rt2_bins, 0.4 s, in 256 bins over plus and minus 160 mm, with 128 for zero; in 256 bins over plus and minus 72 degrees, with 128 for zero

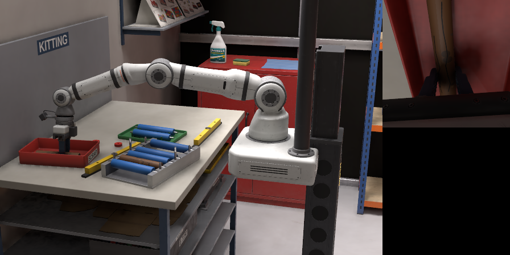R 799 190 24, 0 14 -99, 11 -98 -14, 31. Base. Camera -233 2004 780, 27 -91 -30, -96 -28 0

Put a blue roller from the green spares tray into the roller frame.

0 128 128 130 128 128 128 149 128 128 128
